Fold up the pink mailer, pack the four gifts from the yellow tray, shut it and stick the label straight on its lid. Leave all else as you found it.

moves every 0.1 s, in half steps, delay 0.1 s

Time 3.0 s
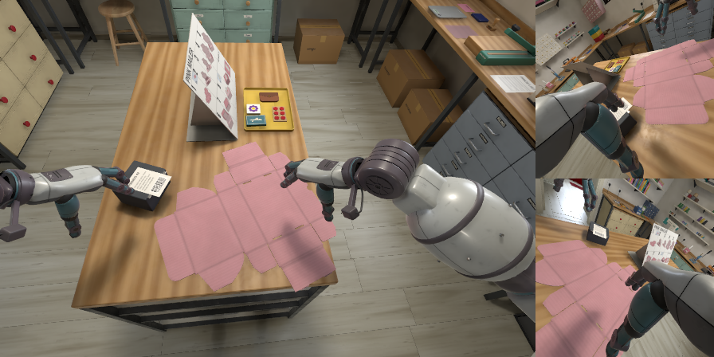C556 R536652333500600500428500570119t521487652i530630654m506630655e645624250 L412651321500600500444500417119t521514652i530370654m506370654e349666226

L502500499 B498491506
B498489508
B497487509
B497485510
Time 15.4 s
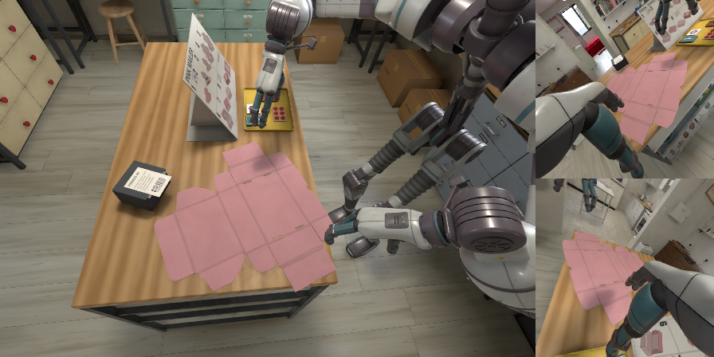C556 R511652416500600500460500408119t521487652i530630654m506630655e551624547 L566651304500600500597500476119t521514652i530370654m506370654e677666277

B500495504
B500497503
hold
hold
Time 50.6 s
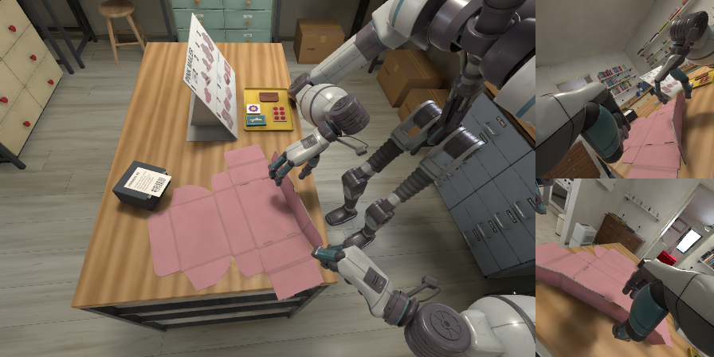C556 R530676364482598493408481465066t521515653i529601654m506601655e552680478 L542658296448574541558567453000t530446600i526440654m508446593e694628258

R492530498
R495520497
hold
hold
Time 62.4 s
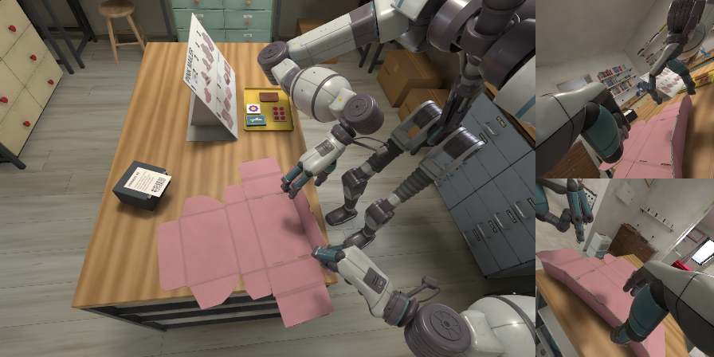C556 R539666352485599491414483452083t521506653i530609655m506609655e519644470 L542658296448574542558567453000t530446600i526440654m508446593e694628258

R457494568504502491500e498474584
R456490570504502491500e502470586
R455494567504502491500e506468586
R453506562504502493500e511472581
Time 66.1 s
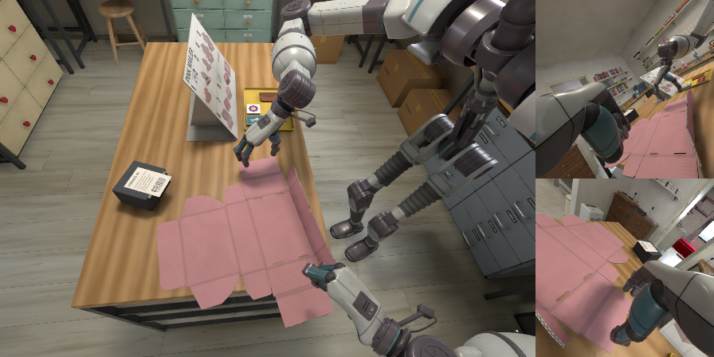C556 R506679387500600500409500458083t521506653i530609655m506609655e539627514 L536658286451574545554567449000t530446600i526440654m508446593e686628238

R498500514500496500500 B506518490
R498500514500496500500 B506518490
R498500516 B506517490
R498500516500496500500 B505517491
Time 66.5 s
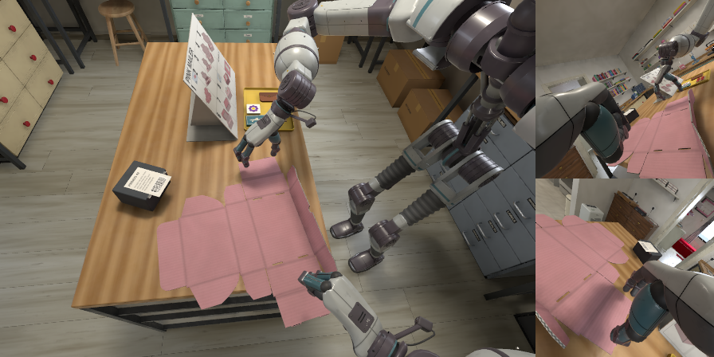C556 R505678387500600500409500458083t521506653i530609655m506609655e545625513 L533658282452574546553567448000t530446600i526440654m508446593e682628230

R499500515 B505517491
R499500515500496500500 B505517491
R499500515500496500500 B505516491
R497502514 B505516491
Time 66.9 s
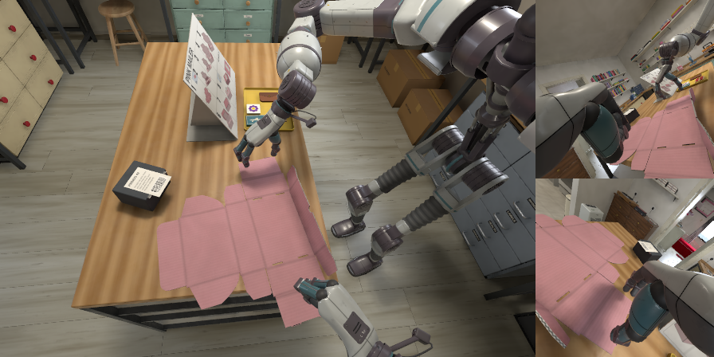C556 R506678387500600500409500458083t521506653i530609655m506609655e550624512 L531658278453574548552567447000t530446600i526440654m508446593e678628222

R498502512498498499500 B505515492
R498500512498496499500e506484513 B504514492
R498498512e504482512 B504513493
R498500512500498500500 B504512493
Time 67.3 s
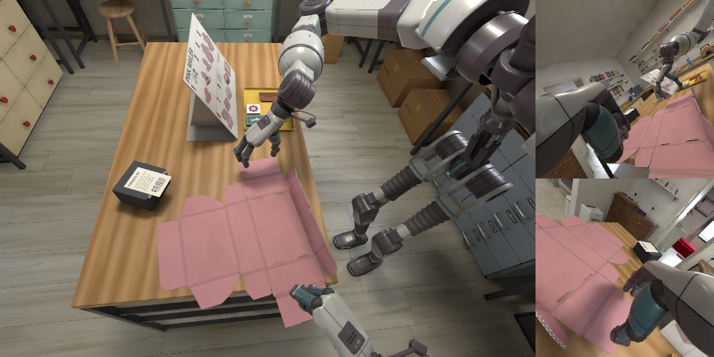C556 R506679387500600500409500458083t521506653i530609655m506609655e555621511 L529659275454574549551567445000t530446600i526440654m508446593e675628216

R499500510500498500500 B504512494
R497500510 B503511494
R499500508500498500500 B503510495
R500500506500498500500 B502508496
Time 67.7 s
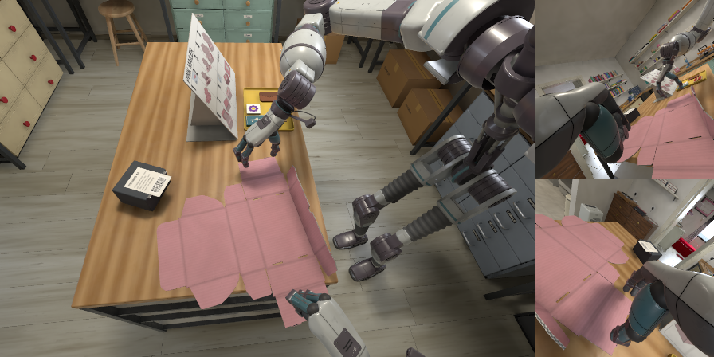C556 R505679387500600500409500459083t521506653i530609655m506609655e559619510 L527659273455574550550567445000t530446600i526440654m508446593e672628210

R500500506500498500500 B502507497
R498500506 B502505497
B502504497
R499500502 B501503498
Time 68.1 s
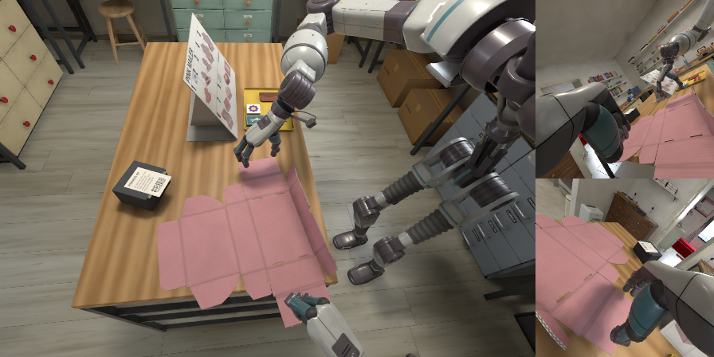C556 R506678387500600500409500459083t521506653i530609655m506609655e561618509 L526658271455574550549567444000t530446600i526440654m508446593e670628207

R499500502
hold
hold
hold
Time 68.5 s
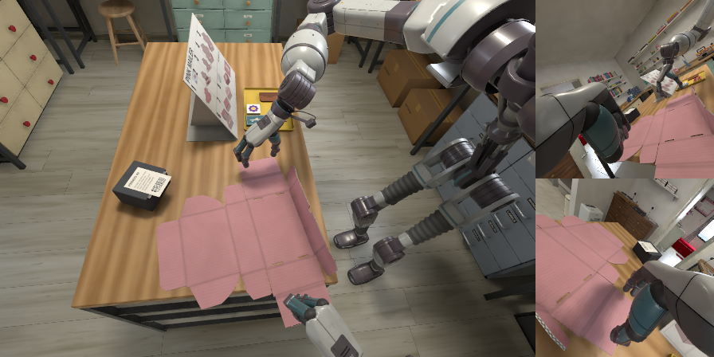C556 R506678387500600500409500459083t521506653i530609655m506609655e562618509 L526658271456574550549567444000t530446600i526440654m508446593e669628207

hold
hold
hold
Lt502498501i499495501
Lt515486507i498466505m499498517
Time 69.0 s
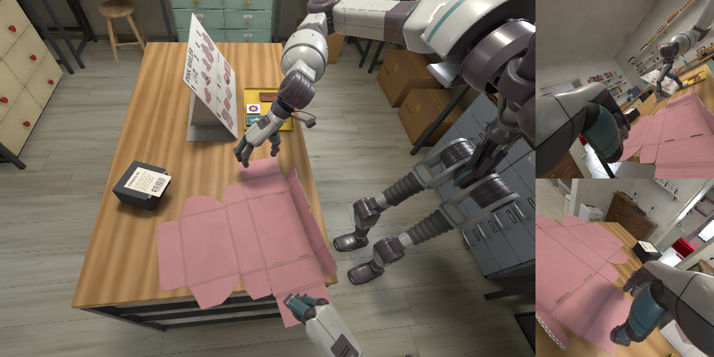C556 R505678387500600500409500459083t521506653i530609655m506609655e562618509 L526658271456574550549567444000t530446600i526440654m508446593e669628207

Lt531467509i500426497m497469552
Lt537453503i509403473m497406554
Lt529449489i509425464m499372509
Lt514459478i511463474m501404476
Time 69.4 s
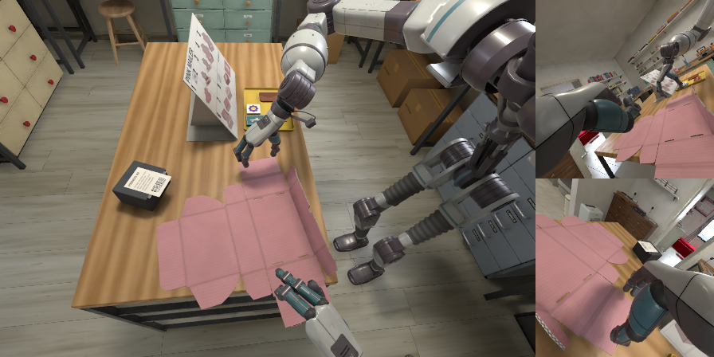C556 R505678387500600500409500459083t521506653i530609655m506609655e562618509 L526658271456574550549567444021t568405611i529348642m505380657e670628207

Lt501476482
Lt497490490i504496496m500496497
Lt497502505i502506505m500523517
Lt495513516i503518515m500594523
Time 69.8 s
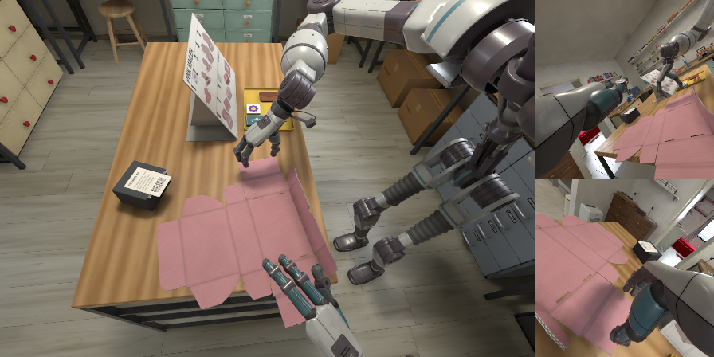C556 R505678387500600500409500459083t521506653i530609655m506609655e562618509 L526658271456574550549567444032t575373590i537326624m506316631e670628207

Lt486522522i503525519m501627476
Lt475522517i502527517m502597432
Lt477515510m501538439
Lt485506502i500510505
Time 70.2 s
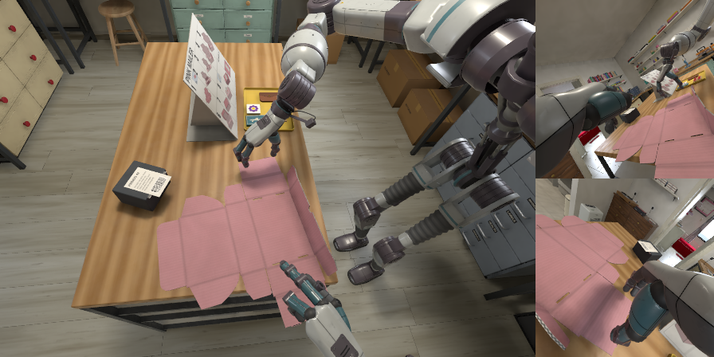C556 R505678387500600500409500459083t521506653i530609655m506609655e562618509 L526658271456574550549567444000t553397615i541357646m508450598e670628207

Lt496504502i499504502m500500492
Lt500504502m500499493
L498502499t501504502i500501501m500499495
R500502500 L491510495t500502500
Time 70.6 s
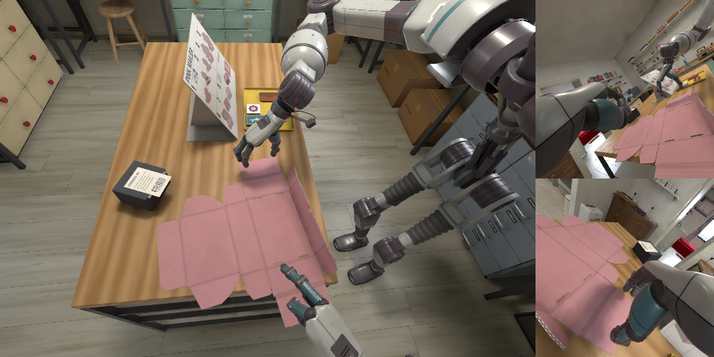C556 R505678387500600500409500459083t521506653i530609655m506609655e562618509 L526658271456574550549567444000t545403617i540363649m508450581e670628207

R500504500 L482520490501498502500t499501499
R500508500 L470534483503496503500
R500510500 L461544478505496504500
R499512502 L450552471507496504500
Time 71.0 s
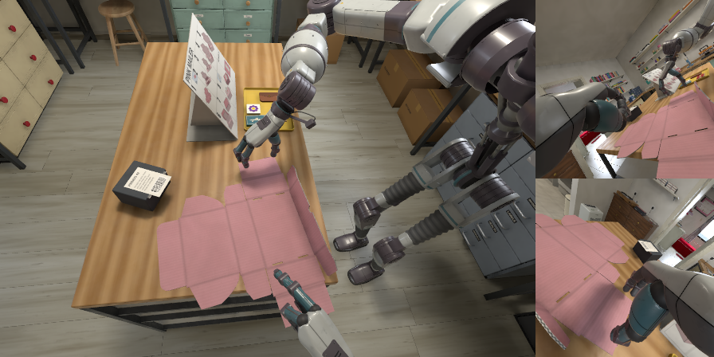C556 R506679387500600500409500459083t521506653i530609655m506609655e562618509 L521663269454573550549568446000t544404617i540364650m508450580e667632208

R498512501 L447556469507496506500
R498512501 L445562469505494506500e460574542
R500512500 L447562469505494506500
R502512501 L447562469505494506500
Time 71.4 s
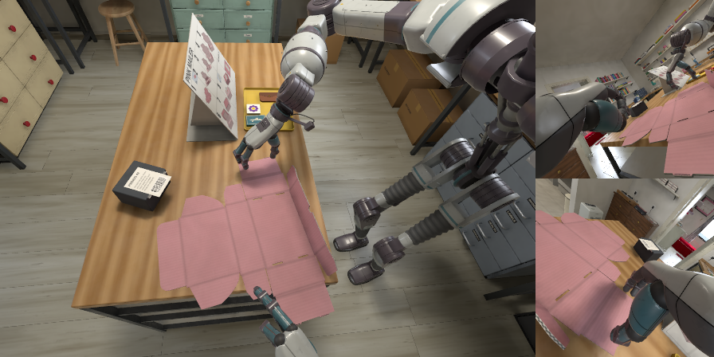C556 R505682387500600500409500459083t521506653i530609655m506609655e562619509 L510674262450569552548573450000t544404617i540364650m508450580e660646215

R502512501 L447556469505494506500
R500512500 L448556472505494506500
R500512500 L454562478505494506500
R502512501 L464570487e457538539
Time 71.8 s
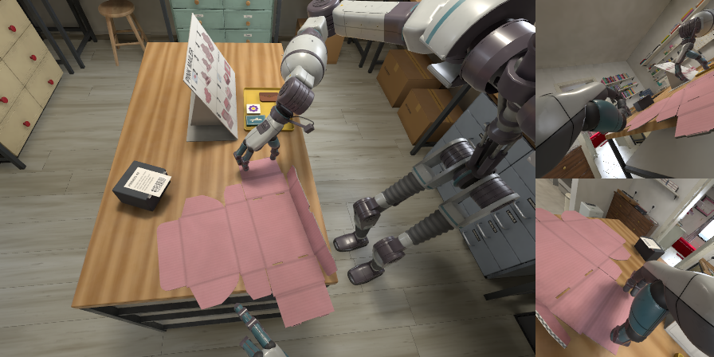C556 R505684387500600500409500459083t521506653i530609655m506609655e563620509 L500686257445564554546577455000t544404617i540364650m508450580e650658224

R501512502 L470576495503498503500e460540544
R499512502 L473578500503498503500e456548556
R499514502 L474584503503498503500
R500512500 L472582502503498505500
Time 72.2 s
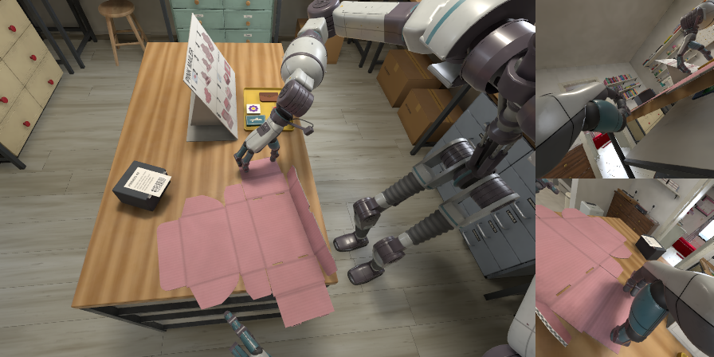C556 R506687387500600500409500459083t521506653i530609655m506609655e563621509 L494701256443561555544579458000t544404617i540364650m508450580e641667234

R500512500 L471576506
R500512500 L466564517501500502500
R502512501 L458542527501500502500
R501512502 L456520537
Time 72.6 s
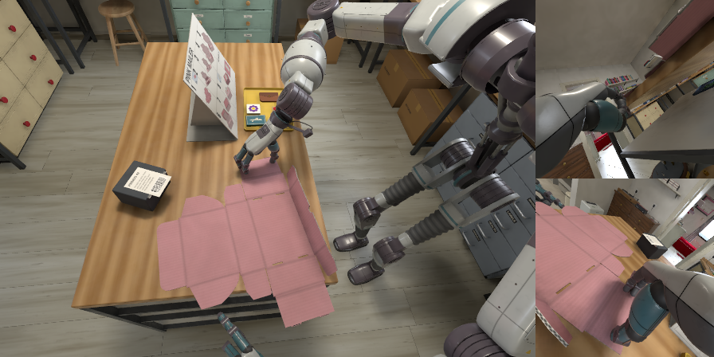C556 R505689387500600500409500459083t521506653i530609655m506609654e563622509 L488715258441558556542581460000t544404617i540364650m508450580e630673245

R501514502 L459506538e465500519
L470500531500500500500e478498510
R501516502 L482502520
Rt500501500
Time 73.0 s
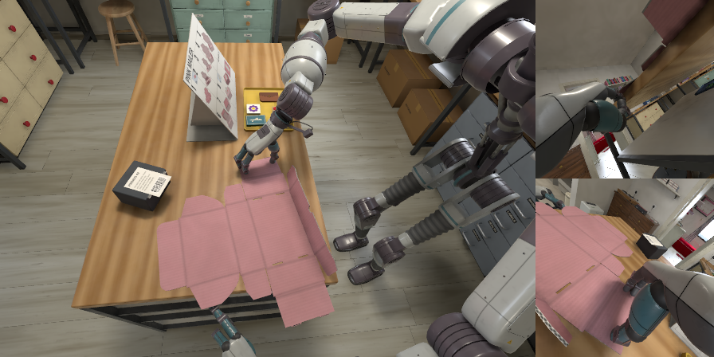C556 R505689387499600500409499459083t521506653i530609655m506609654e563622509 L481716265441557557541582460000t544404617i540364650m508450580e622673250

hold
L498500499
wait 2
Rm500501501
hold
L498494501
L498484501500502500500
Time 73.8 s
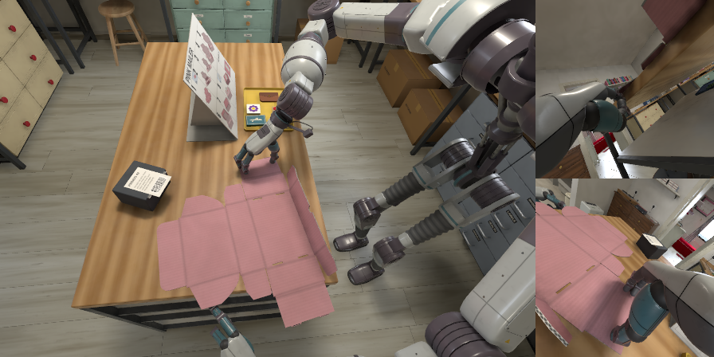C556 R505689387499600500409499459083t522506653i530610655m506610654e563622509 L480716265441557557541582460000t544404617i540364650m508450580e621673250

Rt499502500 L499472504500504500500
Ri499500499 L499462504500506500500
L496456507501510502500i500499499
Rt499502501 L490454512505514504500
